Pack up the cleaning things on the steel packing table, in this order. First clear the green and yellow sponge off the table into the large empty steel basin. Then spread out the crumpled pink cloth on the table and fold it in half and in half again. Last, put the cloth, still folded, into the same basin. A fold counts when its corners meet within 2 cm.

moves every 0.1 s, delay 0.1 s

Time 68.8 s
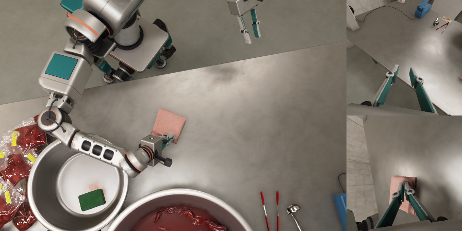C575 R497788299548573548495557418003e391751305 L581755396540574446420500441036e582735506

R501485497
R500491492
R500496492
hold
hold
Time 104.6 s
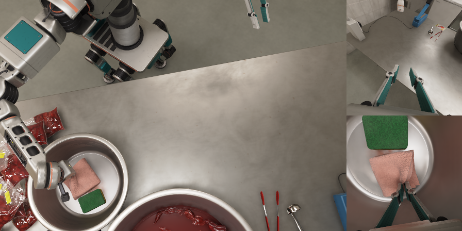C575 R394795262493600506419497442007e350728326 L581728396540574446420500440036e568704510

R514503511493512511508
R510501508494509510500
R505500504
R500499501
R497498499
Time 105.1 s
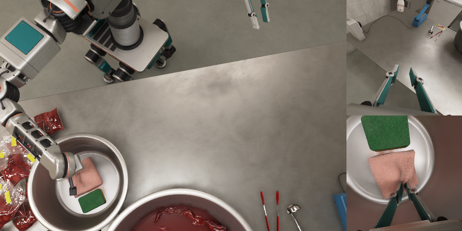C575 R398794264482598500414484452014e351728325 L581728396540574446420500440036e568705510

hold
R498499499
hold
hold
hold
R500499500498500504500
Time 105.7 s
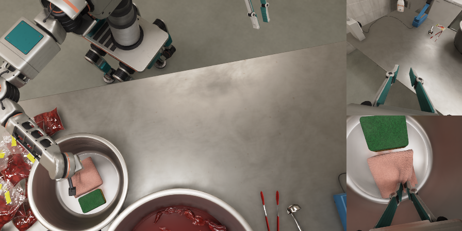C575 R397794264482598500414484452015e351728325 L581728396540574446420500440036e568705510

R501497500496500508500
R501497500496500508500
hold
hold
hold
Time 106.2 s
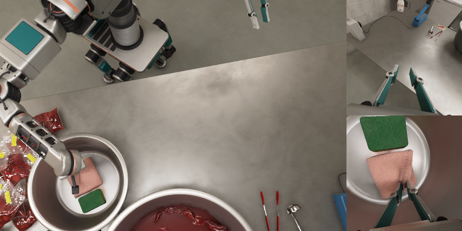C575 R397793264475597497415477453015e352728324 L581728396540574446420500440036e568705510

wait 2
R500500500
R500499500500500500494
hold
R500499500500500500494
hold
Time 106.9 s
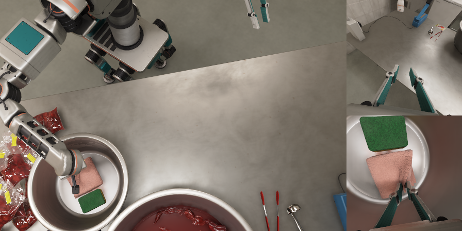C575 R397792264475597496415476453008e353728324 L581728396540574446420500441036e568705510

R500500500500500500495
R500500500
hold
hold
hold
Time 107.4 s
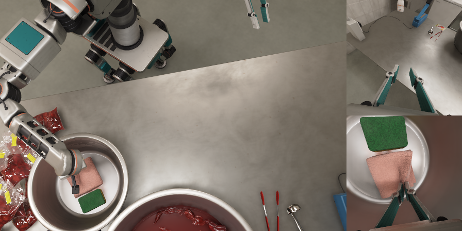C575 R397792264475597496415476453005e353728324 L581728396540574446420500440036e568705510

hold
R499496500502500496500
R499492499504500492500
R498489499507500488500
R498488499507500487500
R499491499506500490500
hold
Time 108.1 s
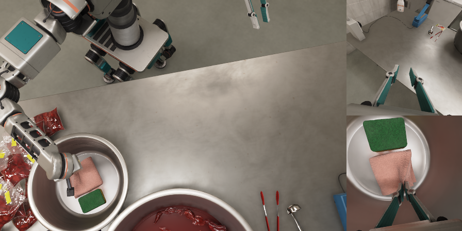C575 R397789264486599503413489452005e350728326 L581728396540574446420500440036e568705510

hold
hold
hold
R499501500500500500510
R498502499500500500507
hold
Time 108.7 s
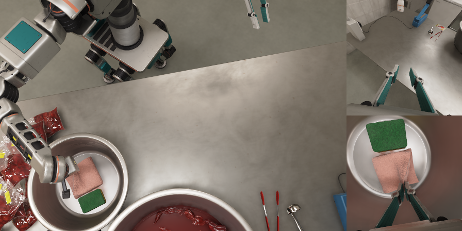C575 R397788264489599505413493451005e350728326 L581728396540574446420500440036e568705510

hold
hold
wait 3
R499500500500500500505
R498500499
hold
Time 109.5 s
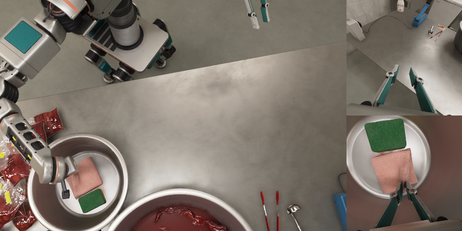C575 R396789264489599505413493451014e350728326 L581728396540574446420500440036e568705510

hold
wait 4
R500501500
R500502500
R500504500
R500505500
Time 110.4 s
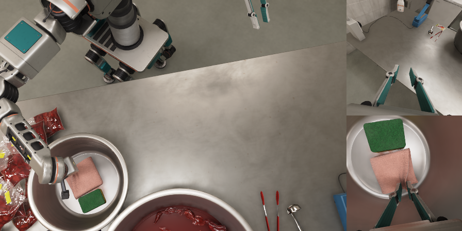C575 R396789263489599505413493451017e350728326 L581728396540574446420500440036e568705510

R499504499
R498503499500500500492
R497502498
R496501498
hold
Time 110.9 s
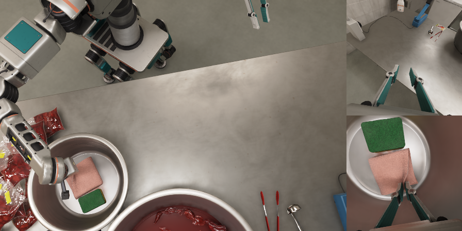C575 R395791263489599505413493452008e350728326 L581728396540574446420500440036e568705510

hold
hold
R500500500500500500495
hold
hold
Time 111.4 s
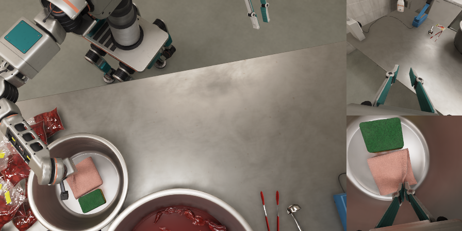C575 R395791263489599505413493452003e350728326 L581728396540574446420500440036e568705510

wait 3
R500495500501500496500
R500489500502500493500
R500483500503500491500
R500481501503500490500
R500480500503500490500
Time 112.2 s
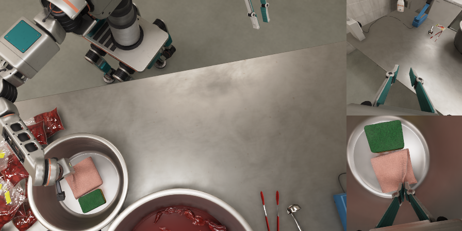C575 R395787263497600507413501451003e348727327 L581728396540574446420500441036e568705510

R500481501503500490500
R500486500503500492500
R500492500
hold
hold
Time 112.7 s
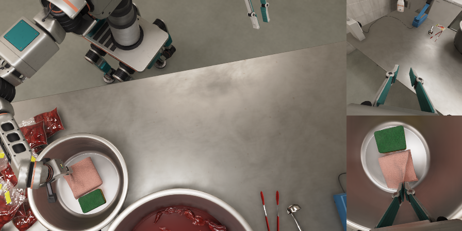C575 R395782263507599510413511452003e347727328 L581728395540574446420500440036e568705510

hold
hold
R497499498501500498500
R494498497502500497500
R491497495503500495500
R491497495503500495500
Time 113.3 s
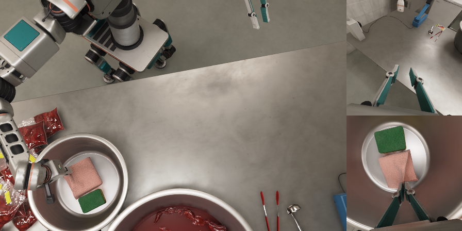C575 R393781262509599512413514452003e347727328 L581728395540574446420500441036e568705510

R493498496
hold
hold
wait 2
R498501498500499500500
R495501496500497500500
